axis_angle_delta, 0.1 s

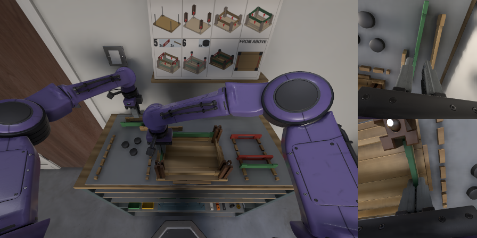R 429 68 83, 0 0 -100, 2 100 0, 7. L 629 215 111, 0 0 -100, 100 -2 0, 20. Base. Camera 131 -1 591, 69 -1 -72, -1 -100 0

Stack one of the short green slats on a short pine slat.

right position: 0.0 0.0 -0.4; rotation: 0.38 -0.85 0.37 0.1; gripper: 0.0
left position: 0.0 0.0 0.0; rotation: 0.47 -0.46 0.75 0.1
base: 0.0 0.0 0.0
